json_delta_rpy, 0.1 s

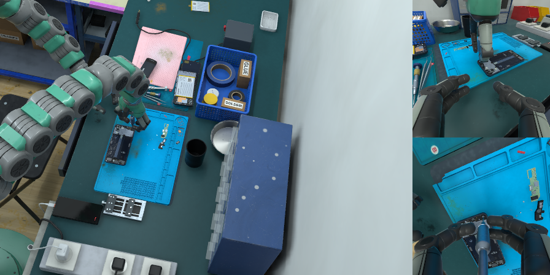R 674 190 40, -1 0 -100, 72 -70 0, 17, tips 0 -18 130, 12 16 131, -12 16 131. L 611 279 51, 47 -72 -52, -84 -54 0, 40, tips 0 29 145, 12 -28 146, -12 -28 147. Camera 455 -762 1531, 26 48 -84, 95 -29 13

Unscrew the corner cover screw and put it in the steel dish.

{"right": {"position": {"x": 0.5, "y": 0.3, "z": -0.1}, "rotation": {"roll": 0.1, "pitch": 0.0, "yaw": -7.9}}}
